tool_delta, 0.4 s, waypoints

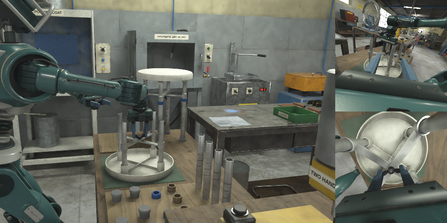R -118 453 1313, 0 100 -1, 96 0 29, 45. L -323 357 1513, 68 0 -73, -73 0 -68, 56. Base. Camera 607, 1 25 97, 100 -2 0

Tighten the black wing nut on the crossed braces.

R500500501500500574490 L500500500
